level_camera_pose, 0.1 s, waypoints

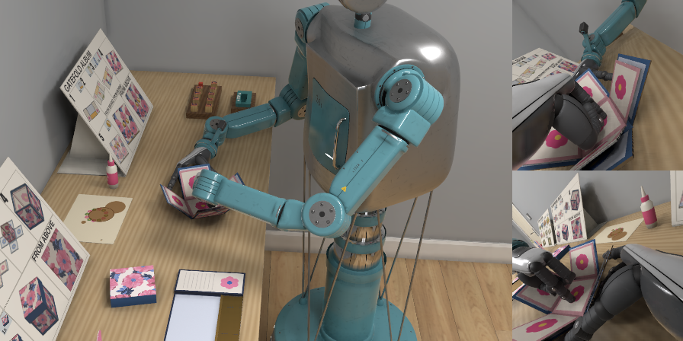R -126 1022 1507, 31 34 -88, -95 4 -32, 92, tips 17 -27 117, 23 126 114, 6 35 99. L -95 1028 1454, 0 95 30, 27 29 -92, 0, tips 21 -44 80, 17 -51 125, 6 -44 75. Base. Camera 1040, 2 54 84, 100 -3 0
R468755627531534412405504468092t500500500i500500500m500500500 L476757613500595530527529408000t500500500i500500500m500500500 B500500500

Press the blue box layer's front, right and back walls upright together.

R469755623531535412405505468092t499498498i500499500m500500499 L477758613500596529528528408000i500497500
